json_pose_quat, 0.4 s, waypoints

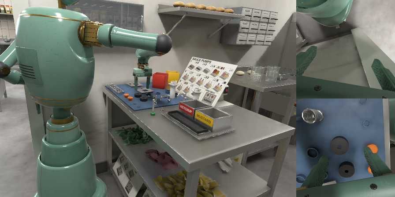R 364 -308 938, -1 0 -100, -87 49 0, 70. L 70 262 711, 1 2 -100, -53 85 1, 110. Base. Camera -650 -974 1271, 81 49 -32, 53 -84 5
{"right": {"position": [0.364, -0.308, 0.938], "rotation": [0.003, 0.503, -0.864, 0.000], "gripper": 0.070}, "left": {"position": [0.070, 0.262, 0.711], "rotation": [0.007, -0.274, 0.962, 0.007], "gripper": 0.110}, "base": [0.000, 0.000, 0.000]}

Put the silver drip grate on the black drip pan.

{"right": {"position": [0.403, -0.187, 0.929], "rotation": [0.001, 0.503, -0.864, -0.003], "gripper": 0.082}, "left": {"position": [0.070, 0.263, 0.711]}}
